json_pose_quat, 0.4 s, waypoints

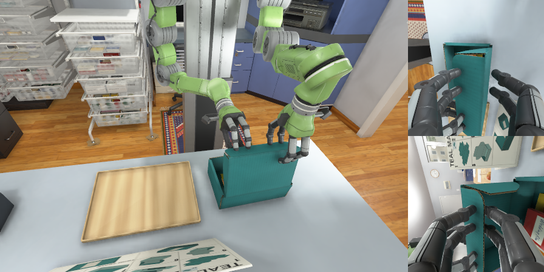R 549 -26 1084, 97 7 -22, -22 -1 -98, 0, tips 19 -6 145, 18 9 147, -18 9 147, -18 -8 144. L 580 85 1094, -9 -1 -100, 99 6 -9, 52, tips 18 34 146, 18 -34 146, -18 -34 147, -18 34 146. Base. Camera 955 -227 1500, -74 16 -65, 17 98 5
{"right": {"position": [0.549, -0.026, 1.084], "rotation": [0.459, -0.570, 0.533, -0.425], "gripper": 0.000, "thumb": [0.019, -0.006, 0.145], "index": [0.018, 0.009, 0.147], "middle": [-0.018, 0.009, 0.147], "ring": [-0.018, -0.008, 0.144]}, "left": {"position": [0.580, 0.085, 1.094], "rotation": [0.030, -0.684, -0.728, 0.032], "gripper": 0.052, "thumb": [0.018, 0.034, 0.146], "index": [0.018, -0.034, 0.146], "middle": [-0.018, -0.034, 0.147], "ring": [-0.018, 0.034, 0.146]}, "base": [0.000, 0.000, 0.000]}

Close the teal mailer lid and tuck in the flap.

{"right": {"position": [0.550, -0.026, 1.075], "rotation": [0.449, -0.577, 0.539, -0.420], "thumb": [0.018, 0.006, 0.139], "index": [0.018, -0.014, 0.133], "middle": [-0.018, -0.015, 0.132], "ring": [-0.018, 0.008, 0.138]}, "left": {"position": [0.581, 0.086, 1.093], "rotation": [0.031, -0.684, -0.728, 0.033], "gripper": 0.044, "thumb": [0.018, 0.028, 0.147], "index": [0.018, -0.032, 0.147], "middle": [-0.018, -0.033, 0.147], "ring": [-0.018, 0.027, 0.146]}}
